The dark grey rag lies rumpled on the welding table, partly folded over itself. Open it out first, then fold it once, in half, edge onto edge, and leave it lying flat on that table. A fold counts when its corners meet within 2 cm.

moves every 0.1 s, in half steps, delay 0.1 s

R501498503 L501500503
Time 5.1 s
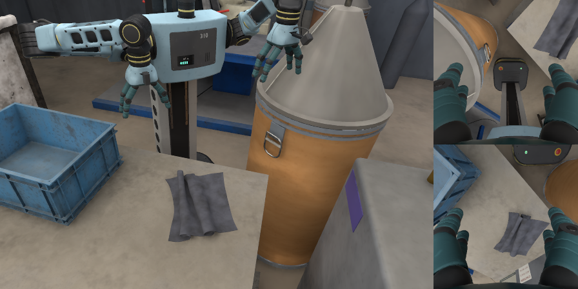C537 R449607434500600500586500552112t519434631i519566631m481566631r481434631e376567450 L546577441500600500414500448112t519566631i519434631m481434631r481566631e557537516

R501494503 L501494503
R501484503e501484498 L501484503e499486497
R501468503e501466498 L500468504e501470498
R501450503e501450498 L500450504e499452497
R501436503e503440499 L500436504e497446498
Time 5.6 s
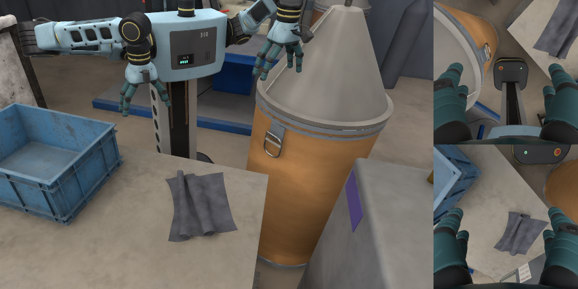C537 R449605434500600500586500552112t519434631i519566631m481566631r481434631e376565450 L546575441500600500414500448112t519566631i519434631m481434631r481566631e556535516

R501430503e503438499 L501430503e493444496
R501434503e503440499 L501436503e496446495
R501442503e501444498 L501444503e499448497
R501444503e501444498 L502446504e501448498
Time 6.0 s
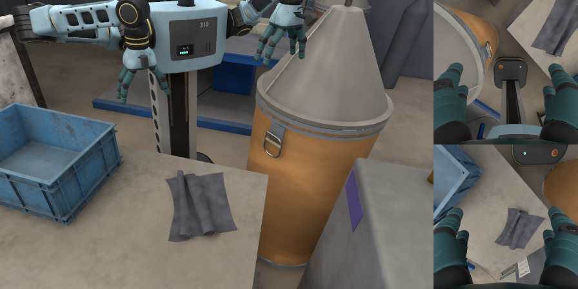C537 R449595434500600500586500552112t519434631i519566631m481566631r481434631e376555450 L546566441500600500414500448112t519566631i519434631m481434631r481566631e556526515

R501444503e501444498 L502444504e499446497
R500444504e500444500 L501444503e499446497
R500444504e500442500 L500444504e499444497
R500450504e500444500 L500450504e501446498
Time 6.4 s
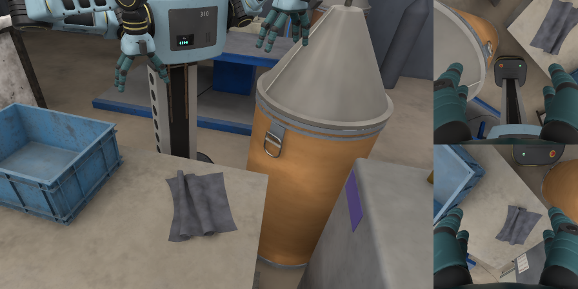C537 R449585434500600500586500552112t519434631i519566631m481566631r481434631e376546450 L546556441500600500414500448112t519566631i519434631m481434631r481566631e556516515

R501460503e500452500 L501462503e504452500
L501478503
hold
hold
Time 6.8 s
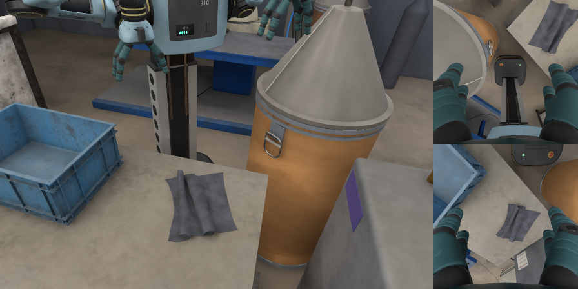C537 R449578434500600500586500552112t519434631i519566631m481566631r481434631e376538450 L546549441500600500414500448112t519566631i519434631m481434631r481566631e556508516

hold
R503510490496502500500t500507500i500493500m500493500r500507500 L494516499496504500500t500493500i500507500m500507500r500493500
R509526477492504498500t500512500i500488500m500488500r500512500 L485538494489510498500t500488500i500512500m500512500r500488500
R512548459488508497500t500511500 L474570485483516497500t500488500i500512500m500512500r500488500
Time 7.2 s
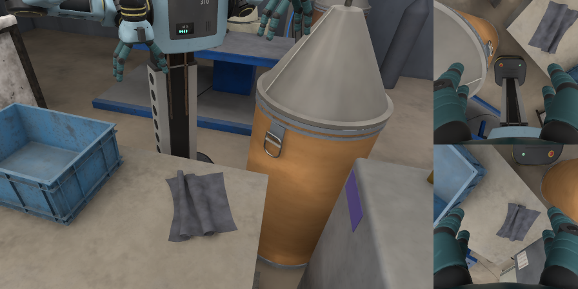C537 R450579433500600499586500551108t519438631i519563632m481563632r481437632e376538450 L545550440500600499414500449109t519562631i519437631m481437631r481563631e557508516

R516564445486510496500t500511499i500489499m500489499r500511499 L466594475477522496500t500489500i500511500m500511500r500489500
R520576433481512496500t500511500i500489500m500489500r500511500 L457612470472524496500t500489500i500511500m500511500r500489500
R522582427480512495500t500511500i500489500m500489500r500511500 L454620468471526495500t500489500i500511500m500511500r500489500e516518496
R523586425480512495500t500511500i500488500m500488500r500512500e519520479 L452622467471528495500t500489500i500511500m500511500r500489500e511522488
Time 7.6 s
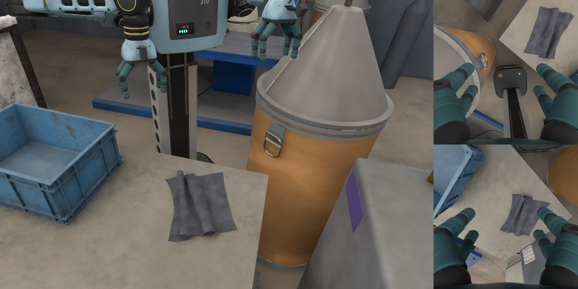C537 R452590423502600492589502546080t519453631i519549631m481549631r481451631e377539448 L540565436502599487409497460080t519547631i519451631m481451631r481549631e560510516

R521586424478512494500t500504500i500494500m500494500r500506500 L452624467471530495500t500489500i500511500m500511500r500489500e504524481
R522588422478512494500t500515499i500478498m500478498r500522498 L452626467470530496500t500491500i500511500m500511500r500489500
R524588423478514494500t500504500i500495500m500495500r500505500e528522472 L452626467470528496500t500495500i500504500m500504500r500496500
R524588423478514494500t500516497i500477496m500477496r500523496e537520468 L454626468470528496500t500497500i500505500m500505500r500495500
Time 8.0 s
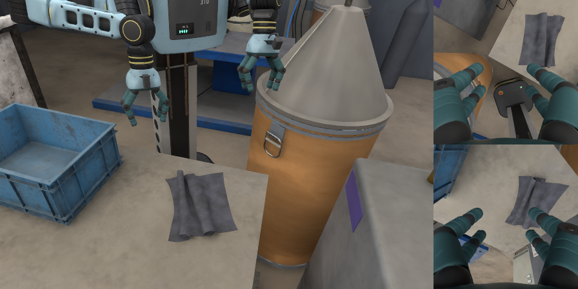C537 R456604410503598481592505539053t519465631i519534631m481534631r481466631e381542444 L532586429502596471403495476056t519535631i519463632m481463632r481537631e561514514

R524588423478514494500t500495500i500506500m500506500r500494500e540526468 L454626468468528495500t500497499i500504499m500504499r500496499
R525588422476512493500e541526469 L454626468468530495500t500491498i500514497m500514497r500486497e477548452
R524588423476512493500 L452628467468530495500t500497499i500505499m500505499r500495499e485570450
R524588423477512491500e549536468 L452626467471530495500t500502500i500499500m500499500r500501500e499596451
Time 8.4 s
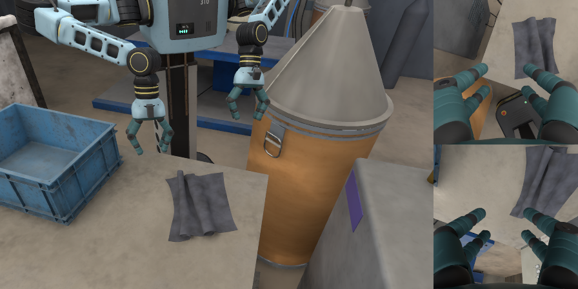C537 R460619396504595469595506531053t519464631i519534631m481534631r481466631e387545439 L524607423499589455400496493042t519529630i519471630m481471630r481529630e558520507

R524588423479514492500e552542470 L452628467471530495500t500505501e510626455
R524588423479514492500 L453626466468528495500e510642462
R523586425478514494500 L453626466468528495500
R522580430480512495500e556554479 L456620468470526496500e495598481
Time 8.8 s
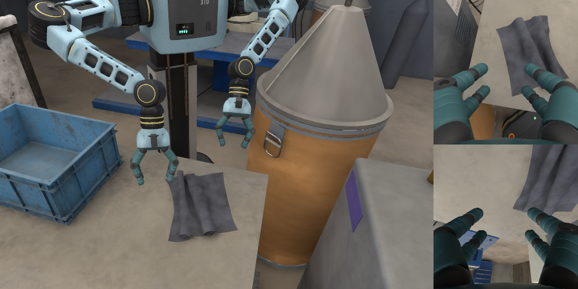C537 R464634383505591458597506523059t519462631i519537631m481537631r481463631e396551434 L516628416493581442400499510049t519533631i519468631m481468631r481532631e559537499

R518572437481510496500 L459610471472524496500e484638488
R516558449484508495500 L466588478477520496500e492626502
R512544463489506496500e531546495 L477566484483514497500e497608510
R508524479492504498500 L493538492488508497500
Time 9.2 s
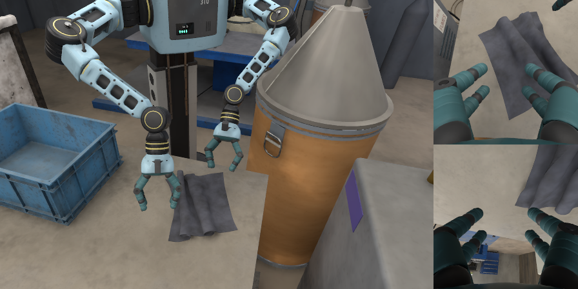C537 R467645373504587451598506518059t519462631i519537631m481537631r481463631e405560431 L509644411487574433402503522049t519533631i519468631m481468631r481533631e556558496

hold
L502504501
hold
hold
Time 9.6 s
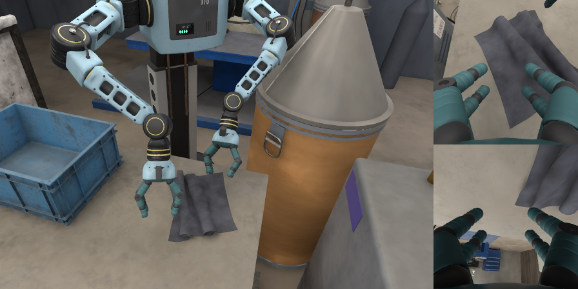C537 R468648370504585448599505516059t519462631i519537631m481537631r481463631e407563431 L508649410485570430403505525049t519533631i519468631m481468631r481533631e556566497

hold
hold
R501496503
R501496505 L501496503
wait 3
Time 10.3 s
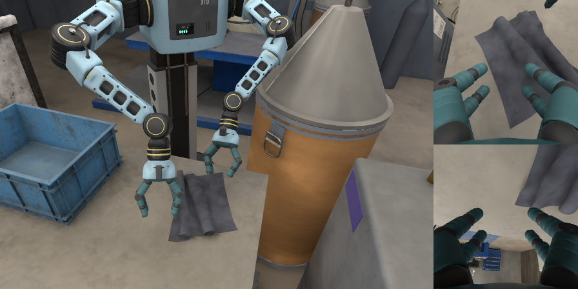C537 R468648370504585448599505516059t519462631i519537631m481537631r481463631e407563431 L508648410485570430403505525049t519533631i519468631m481468631r481533631e557566497

R501514503 L501514503503502499500
R499532502 L502530501503506499500
R499546502 L500544500505510499500e482532499
R500550500 L501546498505510499500e481538501
R502548501 L500542500505508499500e482540503
